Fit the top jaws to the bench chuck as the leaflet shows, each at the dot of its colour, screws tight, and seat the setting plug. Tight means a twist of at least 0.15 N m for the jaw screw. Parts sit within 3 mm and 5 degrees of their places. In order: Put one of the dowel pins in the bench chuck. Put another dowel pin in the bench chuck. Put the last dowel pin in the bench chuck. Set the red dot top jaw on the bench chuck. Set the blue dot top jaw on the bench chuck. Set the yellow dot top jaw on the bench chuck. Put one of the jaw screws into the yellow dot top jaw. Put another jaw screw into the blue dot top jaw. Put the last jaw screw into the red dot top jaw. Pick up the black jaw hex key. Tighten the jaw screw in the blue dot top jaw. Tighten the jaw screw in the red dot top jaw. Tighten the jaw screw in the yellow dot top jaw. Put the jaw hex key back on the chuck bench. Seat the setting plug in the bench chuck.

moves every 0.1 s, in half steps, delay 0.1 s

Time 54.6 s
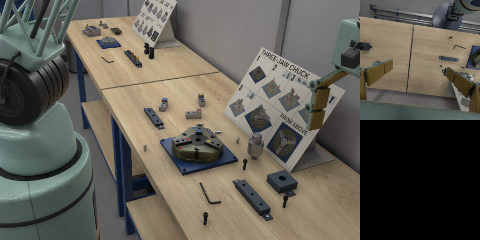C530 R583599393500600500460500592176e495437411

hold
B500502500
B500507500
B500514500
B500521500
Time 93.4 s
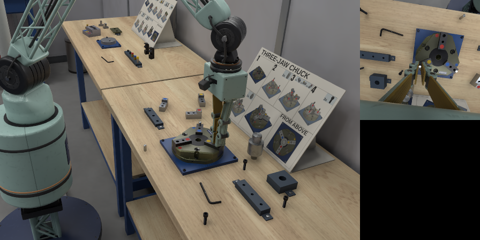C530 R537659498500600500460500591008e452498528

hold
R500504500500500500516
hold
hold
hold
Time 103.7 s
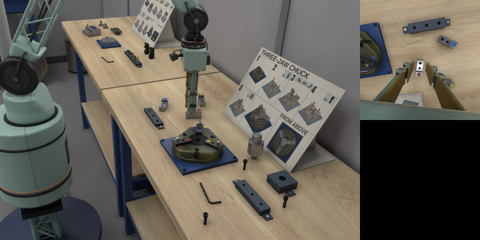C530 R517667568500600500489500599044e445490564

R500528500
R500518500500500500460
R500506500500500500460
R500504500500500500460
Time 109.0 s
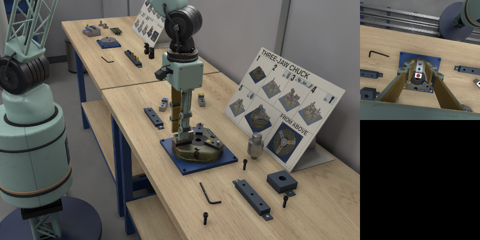C530 R505650503500600500455500589039e426483535

R487432561500472500500
R483462588501466502500
R480498605501464502500
R478518609501464502500
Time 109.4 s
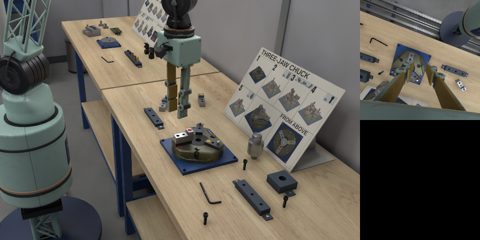C530 R502640519501600499437502577044e416478545

R478532609503466501500
R478534609505468502500
R477534607505468502500
R477534607505468502500
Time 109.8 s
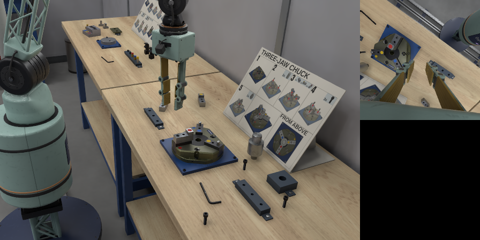C530 R498647541500600498420501560044e416477553

R478534609504468500500
R479536608504468500500
R477536607505468502500
R476536605505470502500
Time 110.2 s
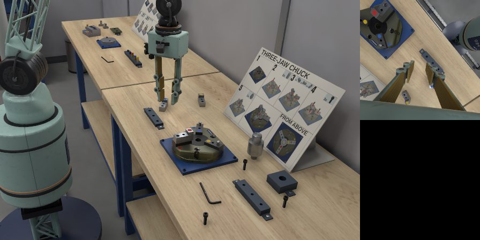C530 R493654563501600497409502540044e418478562

R478538601505470502500
R481540593507472501500
R485540566507480501500
R490532537507490501500
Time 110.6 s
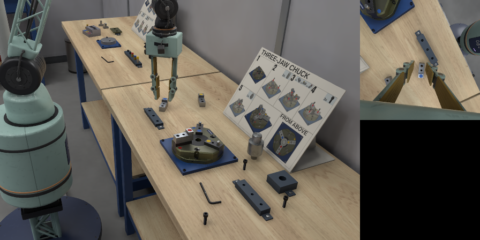C530 R489661581500600497403501523044e422480571

R496522513
R499512503
hold
R500502500
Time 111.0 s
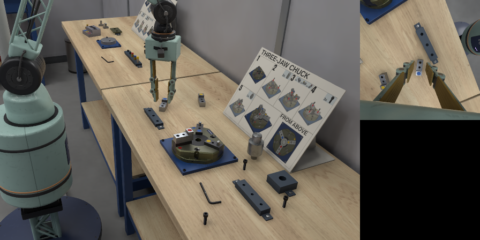C530 R489664583500600500402500521044e425481571

hold
hold
R500512500
R500522500
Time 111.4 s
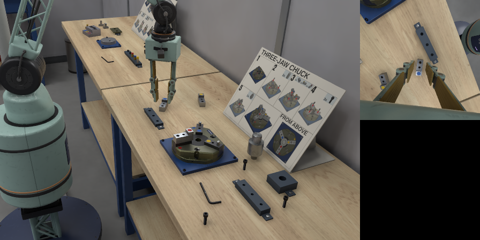C530 R489665583500600500402500521044e426481571

R501532502
R500532500
R500526500
R500518500500500500460
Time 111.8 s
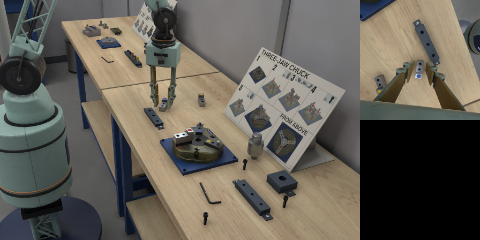C530 R489671583500600500402500521044e432484572

R500508500499500498460
R500504500499500498460
R498500501500500500461
hold
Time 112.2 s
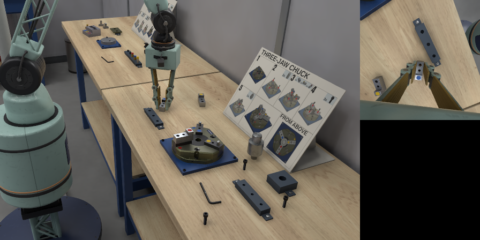C530 R489673583500600500402500521024e433485573

hold
hold
hold
R503488494500508500500
R507476487500518500500
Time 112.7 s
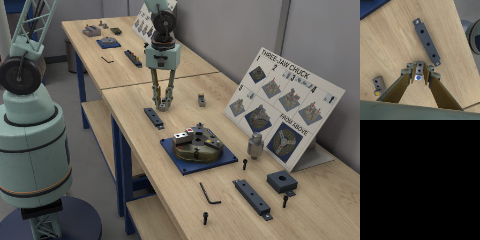C530 R489673583500600500402500522024e432484572

R512470480500528500500
R517474476500536500500
R517480473500538500500
R516482474500538500500
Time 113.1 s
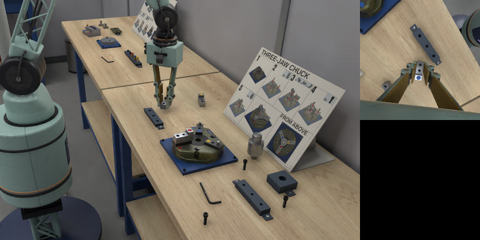C530 R492667579500600500410500543024e429483569

R516484474497540499500
R517484473497540499500
R517486473500538500500
R516488474500538500500
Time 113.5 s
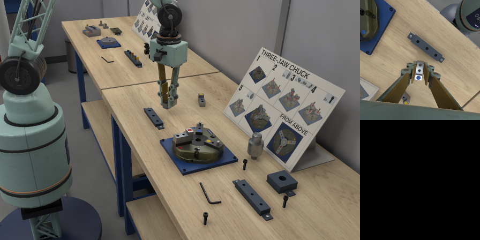C530 R495664573500600500425500566024e429482566

R516488474499540498500
R516486474497540499500
R515486472497538499500
R517488473500538500500
